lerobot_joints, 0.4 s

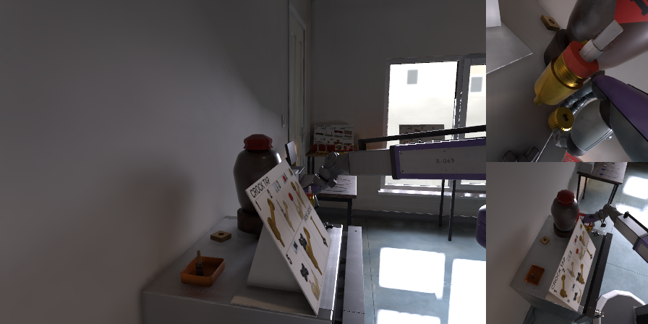R joints 57 81 152 33 -60 -63, 505 -516 905, -1 0 -100, 100 -9 -1, 31, tips 15 24 122, 24 70 123, 6 69 122, -8 29 70, -16 30 60. Torso joints 711. Base. Camera 594 729 1324, 10 -98 -16, -99 -10 -2
{"j1.pos": 56.5, "j2.pos": 80.5, "j3.pos": 152.2, "j4.pos": 32.6, "j5.pos": -60.0, "j6.pos": -63.2, "grip.pos": 33, "thumb_x.pos": 14.9, "thumb_y.pos": 23.6, "thumb_z.pos": 121.7, "index_x.pos": 23.9, "index_y.pos": 69.8, "index_z.pos": 123.0, "middle_x.pos": 6.1, "middle_y.pos": 68.9, "middle_z.pos": 121.9, "ring_x.pos": -8.2, "ring_y.pos": 29.0, "ring_z.pos": 69.9, "little_x.pos": -16.1, "little_y.pos": 29.9, "little_z.pos": 60.0, "t1.pos": 710.9, "forward.pos": 0.0, "left.pos": 0.0, "turn_left.pos": 0.0}

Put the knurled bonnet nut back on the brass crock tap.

{"j1.pos": 56.9, "j2.pos": 87.9, "j3.pos": 150.9, "j4.pos": 32.6, "j5.pos": -68.8, "j6.pos": -63.2, "grip.pos": 17, "thumb_x.pos": 15.9, "thumb_y.pos": 38.6, "thumb_z.pos": 117.7, "index_x.pos": 22.9, "index_y.pos": 59.8, "index_z.pos": 121.1, "middle_x.pos": 6.1, "middle_y.pos": 61.9, "middle_z.pos": 119.9, "ring_x.pos": -8.1, "ring_y.pos": 28.3, "ring_z.pos": 63.9, "little_x.pos": -16.1, "little_y.pos": 30.9, "little_z.pos": 58.0, "t1.pos": 710.9, "forward.pos": 0.0, "left.pos": 0.0, "turn_left.pos": 0.0}
